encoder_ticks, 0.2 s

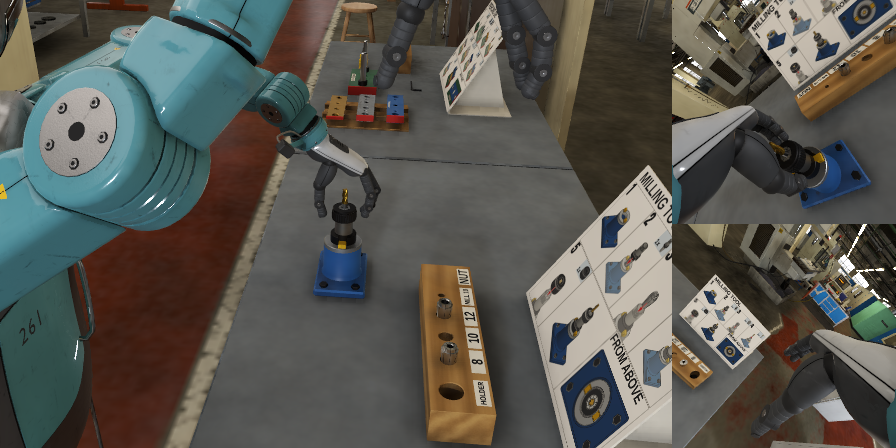R joints 126 2 -45 44 49 -112 30, 563 -104 530, 0 0 -100, 100 0 0, 96, tips 15 -12 123, 21 106 124, 4 106 125. L joints 123 80 -121 112 66 -55 46, 498 413 139, 0 0 -100, -100 -10 0, 58, tips 15 -10 124, 21 -83 125, 4 -84 126. Torso joints 307. Base. Camera 450 -661 691, 3 88 -48, 100 -2 3
3482,2072,1539,2544,2607,770,2385,96,15,-12,123,21,106,124,4,106,125,3443,2959,676,3321,2799,1424,2570,58,15,-10,124,21,-83,125,4,-84,126,307,0,0,2048

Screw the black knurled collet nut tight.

3482,2072,1539,2545,2607,770,2386,96,15,-12,123,21,106,124,4,106,125,3431,2932,687,3347,2725,1338,2764,58,15,-10,124,21,-83,125,4,-84,126,307,0,0,2048
